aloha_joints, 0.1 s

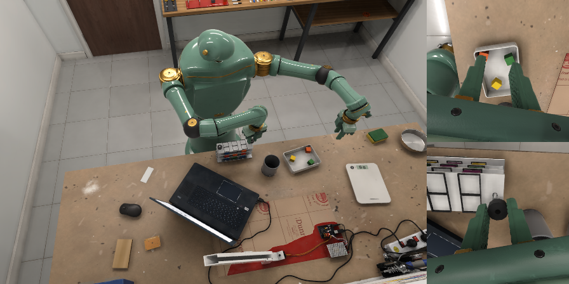R joints 104 -4 -84 88 -131 118 -138, 439 95 905, 0 -1 -100, -18 98 -1, 23. L joints 107 62 -73 73 139 -139 -44, 553 484 980, 0 0 -100, 95 -30 0, 31. Torso joints 208. Base. Camera 1082 -277 2036, -51 13 -85, 25 97 0
[1.862, 1.088, -1.280, 1.282, 2.420, -2.422, -0.762, 0.28, 1.811, -0.068, -1.472, 1.533, -2.282, 2.065, -2.417, 0.21, 0.208, 0.000, 0.000, 0.000]

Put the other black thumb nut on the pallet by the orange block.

[1.862, 1.088, -1.281, 1.282, 2.421, -2.422, -0.762, 0.28, 1.809, -0.063, -1.472, 1.541, -2.282, 2.065, -2.412, 0.01, 0.208, 0.000, 0.000, 0.000]
